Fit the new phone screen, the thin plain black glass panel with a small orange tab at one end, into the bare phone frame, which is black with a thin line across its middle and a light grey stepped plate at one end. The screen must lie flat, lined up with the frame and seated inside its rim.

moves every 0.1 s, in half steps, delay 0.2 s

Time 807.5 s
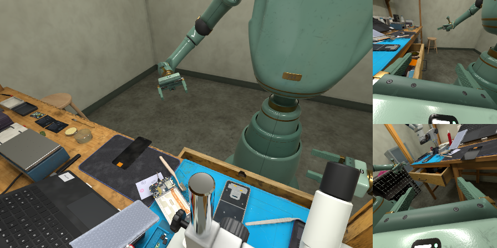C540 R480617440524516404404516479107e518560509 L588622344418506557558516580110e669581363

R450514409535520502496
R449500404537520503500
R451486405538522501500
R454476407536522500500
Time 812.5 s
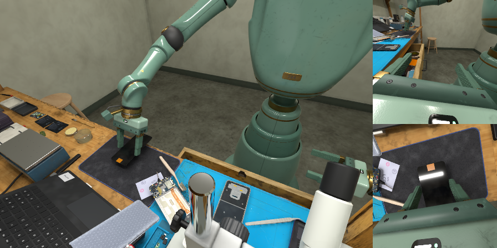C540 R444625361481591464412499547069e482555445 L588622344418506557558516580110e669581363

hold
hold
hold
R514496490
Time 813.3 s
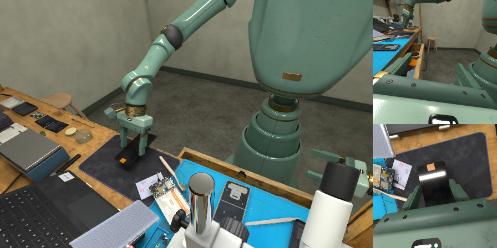C540 R451620356481591464412500547069e482555444 L588622344418506557558516580110e669581363

R583486437e496478452
R585490437e503480445
R585494437e509482439
R588498436e514480432
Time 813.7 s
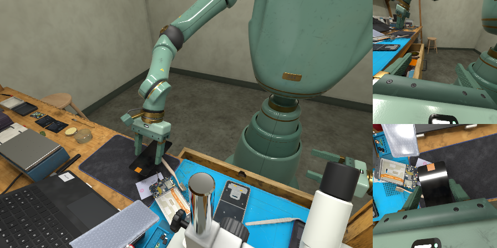C540 R468617344481591464412499547069e483553436 L588622344418506557558516580110e669581363

R585500437e518476430
R580502441e522476431
R571502447e528482437
R554502459498500499500e525486452
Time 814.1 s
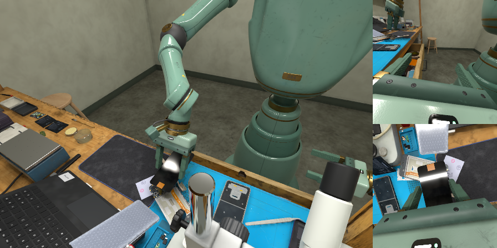C540 R486617330481592465411499546069e486549422 L588622344418506557558516580110e669581363

R538502472e518492469
R519500486
R507500497
hold
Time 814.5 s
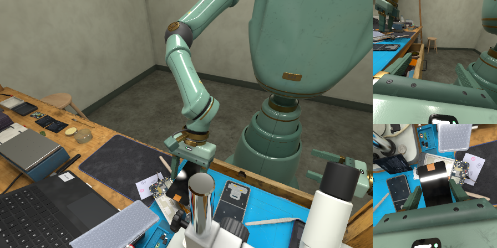C540 R497618323481591464411500546069e491546411 L588623344418506557558516580110e669581363

hold
hold
R516500494500498500500e506494487
R532502485e514488476
R554504473501498498500
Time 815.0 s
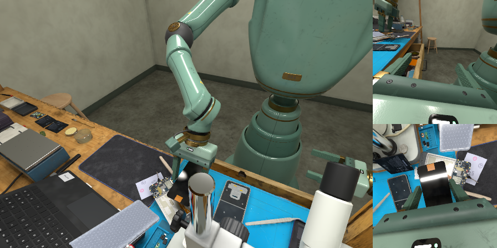C540 R497618323481591464411500546069e491546411 L588623344418506557558516580110e669581363

R568506466502498497500
R578508463503498495500e550500449
R578512463503498495500e556496448
R575518463502496497500e563504453 L502498501
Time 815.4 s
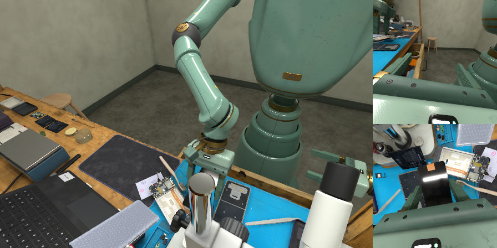C540 R510619317484592465411501545069e497545404 L588623344418506557558516580110e669581363

R567526468
R545532479501498498500
R521530490
R506522499
